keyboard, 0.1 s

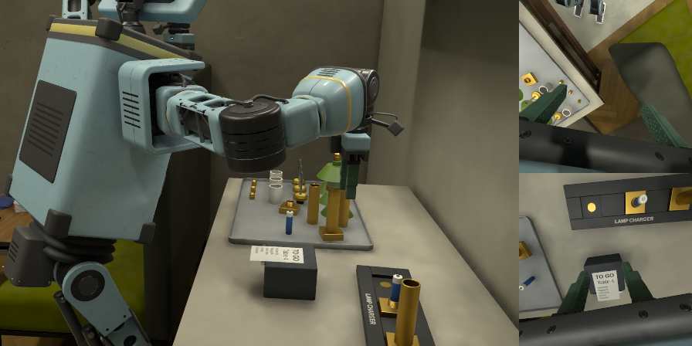R 193 324 1024, 0 100 0, 4 0 -100, 49. L -246 169 1667, 0 100 0, -64 0 77, 110. Base. Camera 1382, 1 28 96, 100 -4 0

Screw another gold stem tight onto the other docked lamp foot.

R> a6 r2 w12 q4
